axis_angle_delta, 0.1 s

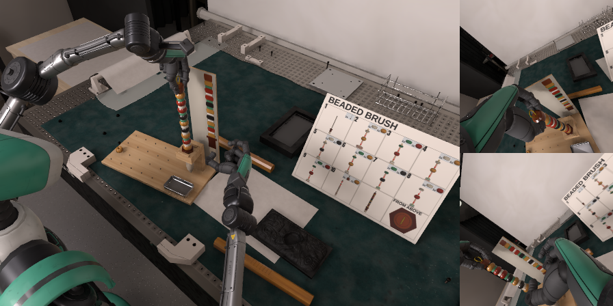R 568 -154 1075, 13 99 0, 99 -13 0, 28, tips 16 17 107, 16 77 108, 6 44 74, -10 40 66, -22 39 60. L 593 10 1179, 2 -3 -100, -92 -38 0, 18, tips 16 -29 124, 23 -61 125, 6 -63 125, -10 -43 56, -22 -42 51. Base. Camera 116 -598 1706, 52 47 -72, 66 -75 -1

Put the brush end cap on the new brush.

right position: 0.0 0.0 0.0; thumb: 0.0 0.0 0.0; index: 0.0 0.0 0.0; middle: 0.0 0.0 -0.1; ring: 0.0 0.0 0.0; little: 0.0 0.0 0.0
left position: -0.1 0.0 -0.2; rotation: 0.00 0.00 -1.00 5.5; gripper: 0.3; thumb: 0.4 -2.0 -0.7; index: -0.2 1.3 -0.5; middle: 0.0 0.6 -0.2; ring: 0.0 0.0 0.0; little: 0.1 0.1 0.1
base: 0.0 0.0 0.0
